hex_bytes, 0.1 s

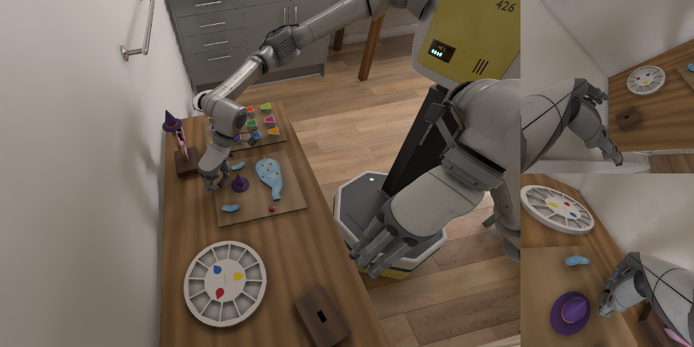R -174 665 504, 0 100 0, -69 0 -73, 1, tips 18 38 122, 19 63 123, 7 48 69, -11 45 61. L 182 412 192, 0 100 0, 85 0 52, 104, tips 9 10 133, 25 -112 135, 6 -113 135, -11 -113 131. Camera 689, -5 77 63, 100 7 0

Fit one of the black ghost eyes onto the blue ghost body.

8007FE7F5800800800FF4800800800800800800800800800800800800800800800800800800000800800800800800800800800800800800800
